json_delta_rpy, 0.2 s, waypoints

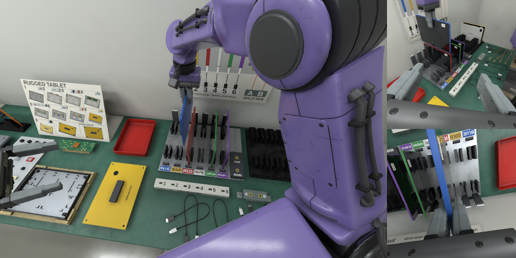R 543 -165 1132, -1 -1 -100, 48 88 -2, 12. L 384 221 1185, 13 -93 -33, -98 -7 -17, 94. Base. Head -21 52. Camera 121 -27 1526, 57 -22 -79, -36 -93 0

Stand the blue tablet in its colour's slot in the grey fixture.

{"right": {"position": {"x": 31.4, "y": 58.7, "z": -46.1}, "rotation": {"roll": 0.5, "pitch": -0.4, "yaw": 0.0}, "grip": 0.00}, "left": {"position": {"x": -0.5, "y": -0.1, "z": 0.1}}}
